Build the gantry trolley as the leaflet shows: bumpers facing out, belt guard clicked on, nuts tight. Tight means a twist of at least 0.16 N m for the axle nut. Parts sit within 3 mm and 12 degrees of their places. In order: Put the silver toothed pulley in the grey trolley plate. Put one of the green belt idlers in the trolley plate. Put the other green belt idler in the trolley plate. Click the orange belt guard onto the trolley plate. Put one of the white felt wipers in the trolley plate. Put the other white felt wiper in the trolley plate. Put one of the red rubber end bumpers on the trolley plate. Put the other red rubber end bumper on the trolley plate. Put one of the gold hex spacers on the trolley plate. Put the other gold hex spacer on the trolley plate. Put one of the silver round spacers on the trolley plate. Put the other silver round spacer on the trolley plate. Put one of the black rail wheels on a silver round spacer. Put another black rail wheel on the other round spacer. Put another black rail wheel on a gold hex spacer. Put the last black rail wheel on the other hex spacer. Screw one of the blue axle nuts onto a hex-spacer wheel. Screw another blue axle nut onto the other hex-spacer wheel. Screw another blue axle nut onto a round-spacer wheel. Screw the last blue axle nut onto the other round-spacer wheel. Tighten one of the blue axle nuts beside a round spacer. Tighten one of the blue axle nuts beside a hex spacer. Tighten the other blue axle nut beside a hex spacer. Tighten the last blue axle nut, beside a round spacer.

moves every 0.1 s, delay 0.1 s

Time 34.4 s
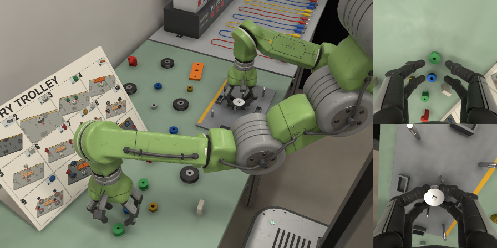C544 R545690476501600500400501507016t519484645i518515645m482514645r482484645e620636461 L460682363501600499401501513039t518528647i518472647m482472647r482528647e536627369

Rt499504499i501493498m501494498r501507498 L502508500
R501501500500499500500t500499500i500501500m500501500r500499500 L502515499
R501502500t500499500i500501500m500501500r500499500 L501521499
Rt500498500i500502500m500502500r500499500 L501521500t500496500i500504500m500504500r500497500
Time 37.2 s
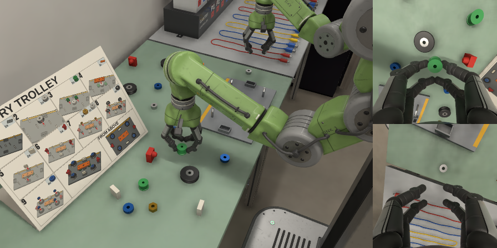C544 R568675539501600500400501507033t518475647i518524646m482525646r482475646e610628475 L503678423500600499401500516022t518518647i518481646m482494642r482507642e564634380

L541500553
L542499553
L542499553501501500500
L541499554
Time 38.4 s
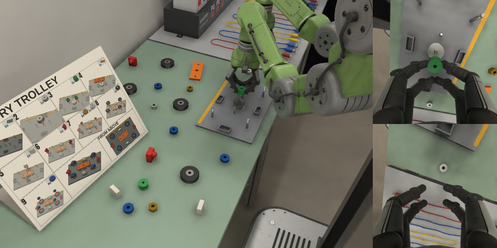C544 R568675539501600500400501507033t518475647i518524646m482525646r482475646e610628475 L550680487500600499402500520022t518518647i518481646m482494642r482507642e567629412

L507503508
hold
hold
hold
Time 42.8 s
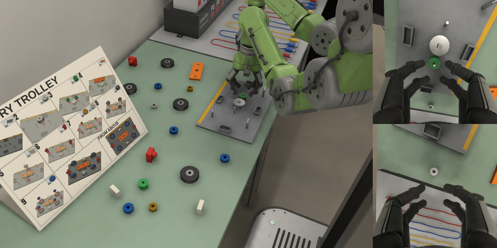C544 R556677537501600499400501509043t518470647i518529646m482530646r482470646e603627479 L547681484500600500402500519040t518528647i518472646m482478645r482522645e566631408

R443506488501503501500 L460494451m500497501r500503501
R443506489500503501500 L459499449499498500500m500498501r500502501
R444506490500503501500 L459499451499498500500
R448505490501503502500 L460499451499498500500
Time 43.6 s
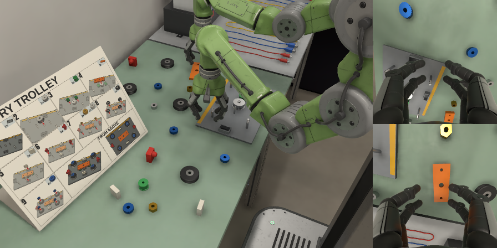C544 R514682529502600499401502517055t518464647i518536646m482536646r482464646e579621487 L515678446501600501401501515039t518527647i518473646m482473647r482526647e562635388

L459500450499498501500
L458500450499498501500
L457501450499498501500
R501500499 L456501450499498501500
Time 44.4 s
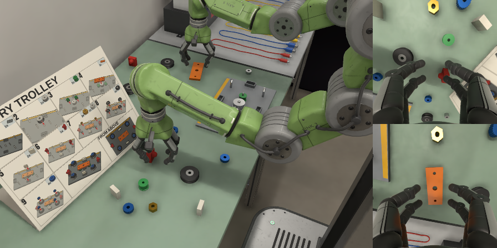C544 R511683529501600500401501517055t518464647i518536646m482536646r482464646e577621487 L477680403501600500400501510039t518527647i518473646m482473647r482526647e548632380

L486502482
L495503492
L499504498
R501499500 L501505500
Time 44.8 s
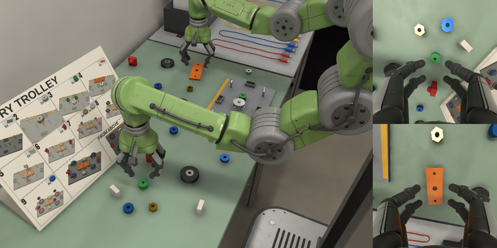C544 R511683528501600500401501517055t518464647i518536646m482536646r482464646e577621487 L472681397501600500400501509039t518527647i518473646m482473647r482526647e546631379

L501504500
hold
hold
hold
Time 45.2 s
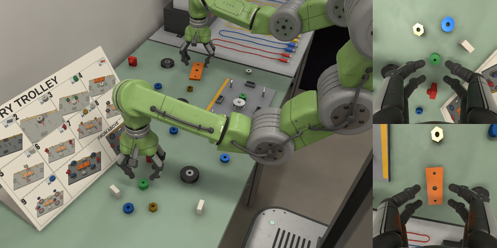C544 R511683529501600500401501517055t518464647i518536646m482536646r482464646e577621487 L472683397500600500400500509039t518527647i518473646m482473647r482526647e546632379

hold
hold
R502499500
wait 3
L502506501
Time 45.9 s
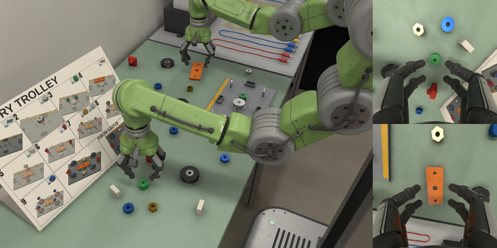C544 R511683529501600500401501517055t518464647i518536646m482536646r482464646e577621487 L472683397500600500400500509039t518527647i518473646m482473647r482526647e546632379

L502514502
L501519501
L500520500t500497500i500502500m500503500r500497500
L501515499t500491500i500508500m500508500r500492500
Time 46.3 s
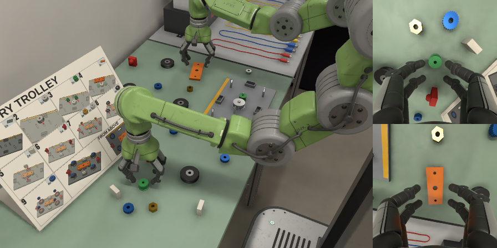C544 R511683529501600500401501517055t518464647i518536646m482536646r482464646e577621487 L472689398501600500400501509039t518527647i518473646m482473647r482526647e547633379

L501508499t500488500i500512500m500512500r500488500
Lt500489500i500512500m500512500r500489500
L502501499t500498499i500504499m500504499r500496499
Lt500493496i500511495m500508496r500492496
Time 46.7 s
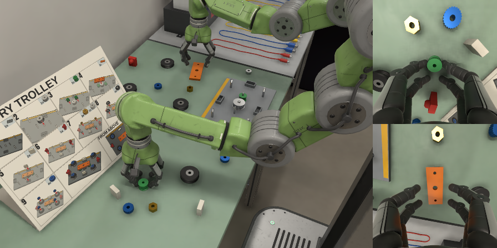C544 R511683529501600500401501517055t518464647i518536646m482536646r482464646e577621487 L472692398500600500400500509023t518519648i518479647m482485647r482515647e547634379

Lt500487494i500518492m500513493r500487493
Lt500486494m500513493r500487493
Lt500485495i500519493m500511496r500489496
Lm500507498r500493498
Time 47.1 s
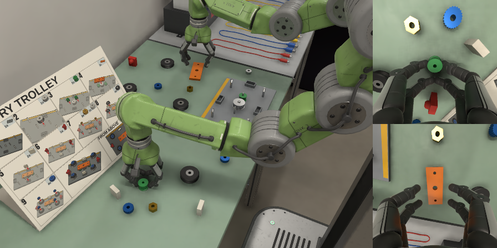C544 R511683529501600500401501517055t518464647i518536646m482536646r482464646e577621487 L472692398500600500400500509022t518518646i518481646m482494641r482506641e547634379

L502498500i500520493
L504489502
L506478505501499500500
L515470514501495500500
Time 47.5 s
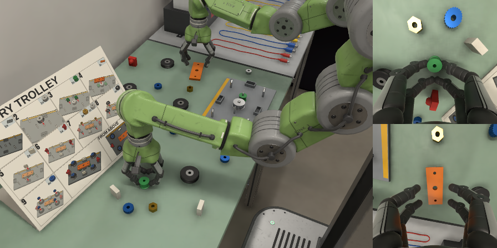C544 R511683529501600500401501517055t518464647i518536646m482536646r482464646e577621487 L473688399500600500400500509022t518518647i518480646m482494642r482506642e548633379

L524469523500489500500
L533477531500478499500
L537488535500468499500
L538495536500461499500
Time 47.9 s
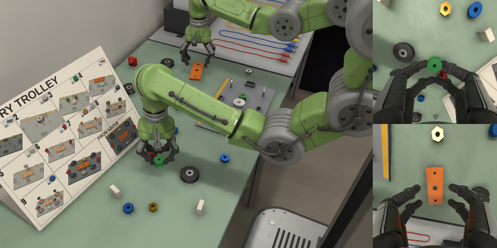C544 R511683529501600500401501517055t518464647i518536646m482536646r482464646e577621487 L486678411500600500402500478022t518518647i518480646m482494642r482506642e555634381

L538498536500457499500
L537499536500455499500
L537499537501455499500
L538500538501455499500
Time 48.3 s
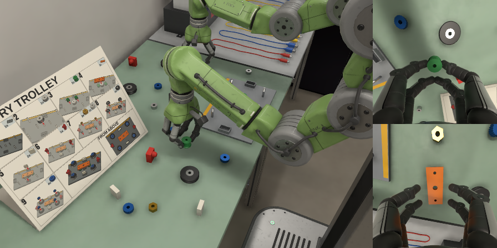C544 R511683529501600500401501517055t518464647i518536646m482536646r482464646e577621487 L499678424499600500430499429022t518518647i518480646m482494642r482506642e561636382

L539500539501455499500
L538499538501455499500
L537498538501456499500
L538498538501456499500
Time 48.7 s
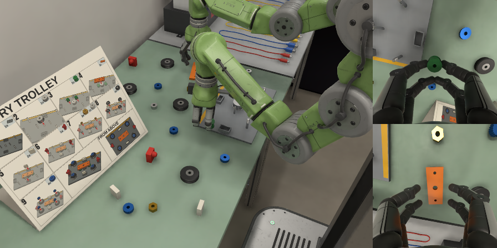C544 R511683529501600500401501517055t518464647i518536646m482536646r482464646e577621487 L517678443500600500497500400022t518518647i518480646m482494642r482506642e564638386

L539499538501456499500
L538500537501461499500
L534500535501469499500
L525504526501480499500
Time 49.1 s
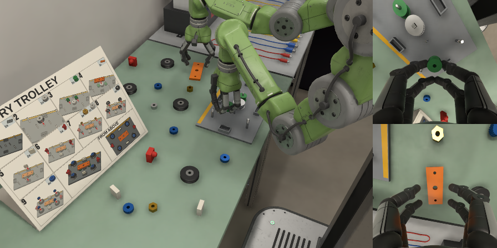C544 R511683529501600500401501517055t518464647i518536646m482536646r482464646e577621487 L533678459500600500551500414022t518518647i518480646m482494642r482506642e566638393

L517507516501490500500
L509505507501496500500
hold
hold
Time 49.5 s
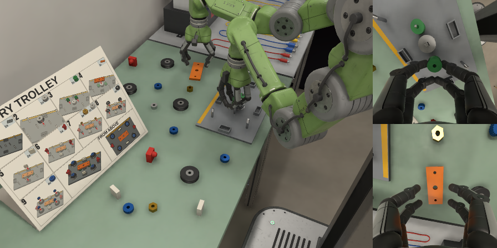C544 R511683529501600500401501517055t518464647i518536646m482536646r482464646e577621487 L537680464500600500559500419022t518518647i518480646m482494642r482506642e566638395

L500500499
hold
hold
hold
hold
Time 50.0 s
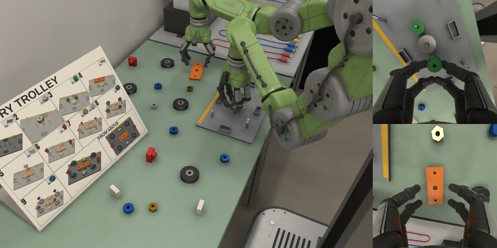C544 R511683529501600500401501517055t518464647i518536646m482536646r482464646e577621487 L537680464500600501559501419022t518518647i518480646m482494642r482506642e566638395

L500499498
hold
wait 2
L500501498
L500503497
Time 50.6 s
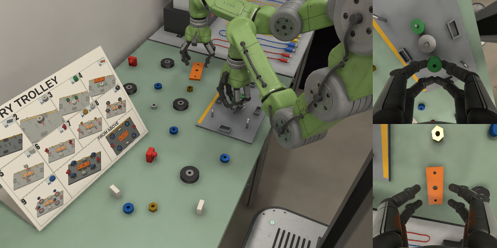C544 R511683529501600500401501517055t518464647i518536646m482536646r482464646e577621487 L537680464500600501559501419022t518518647i518480646m482494642r482506642e566638395

L500504497
L501504498
L501504499
L501504499
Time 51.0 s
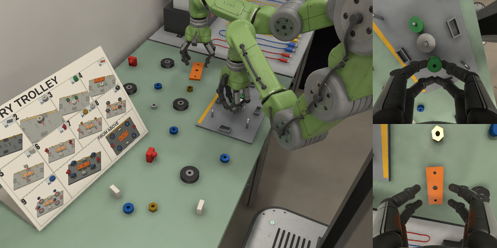C544 R511683529501600500401501517055t518464647i518536646m482536646r482464646e577621487 L537682463500600501559501419022t518518647i518480646m482494642r482506642e567639394

L500504499
L500505499
L501505499
L501504499
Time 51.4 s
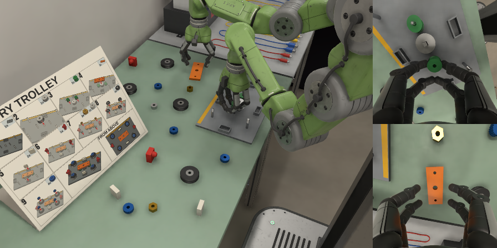C544 R511683529501600500401501517055t518464647i518536646m482536646r482464646e577621487 L537684463500600501559501419022t518518647i518480646m482494642r482506642e567639393

L501504499
L500505499
L500505499
L500505499
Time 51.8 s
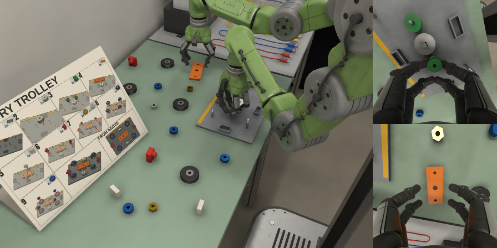C544 R511683529501600500401501517055t518464647i518536646m482536646r482464646e577621487 L537687463500600501559501419022t518518647i518480646m482494642r482506642e567639393

L501505499
L501504499
L501504499
L500505499
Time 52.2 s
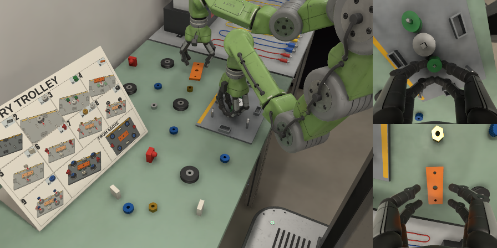C544 R511683529501600500401501517055t518464647i518536646m482536646r482464646e577621487 L537689463500600501559500419022t518518647i518480646m482494642r482506642e567639393

L500504499
hold
L501500498
hold
hold
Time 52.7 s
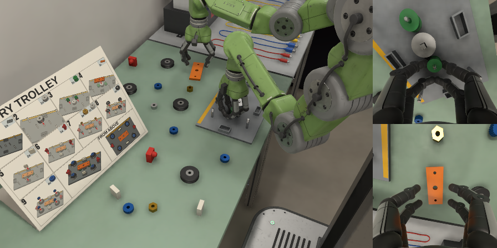C544 R511683529501600500401501517055t518464647i518536646m482536646r482464646e577621487 L537690463500600501559501419022t518518646i518480646m482494642r482506642e567640392

R500506499 Lt500491497i500513496m500504498r500496498
R500513498 L500500499500499500500t500499500i500502500m500501500r500499500
R501518498 Lt500501500i500499500m500499500r500501500
R501521498t500503500i500498500m500497500r500503500 Lt500501500i500499500m500498500r500502500
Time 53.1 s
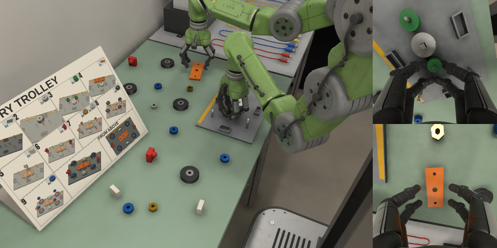C544 R511688529501600500401501517055t518464647i518536646m482536646r482464646e577622487 L537690463500600501559501419024t518519647i518479647m482493643r482507643e567640392

R501517499t500508500i500492500m500492500r500508500 Lt500502500i500498500m500498500r500502500
R500511499t500512500i500489500m500488500r500512500 L500498499t500503500i500498500m500497500r500503500
Rt500511500i500488500m500489500r500511500 L500488499t500508500i500492500m500488502r500512502
Rt500503499i500496499m500495499r500506499 L498477499t500508500i500492500m500485503r500515503
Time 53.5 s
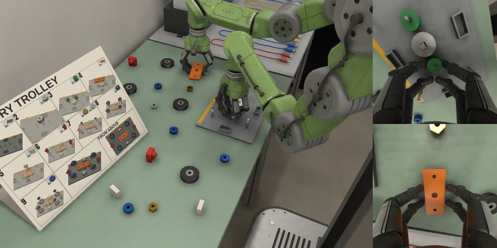C544 R511692529500600500401500517039t518473647i518528646m482527647r482472646e576622488 L537688463500600501559501419031t518523647i518476647m482489643r482511643e567639393

R502505498t500505498i500492498m500492498r500508498 L488468491t500504500i500496500m500486503r500514503
Rt500508497i500487496m500488496r500512497 L476466479i500501500m500491502r500509502
Rm500488497 L465478468499499500500i500502500m500495501r500505501
L457492460499498500500t500502500i500499500m500495501r500505501
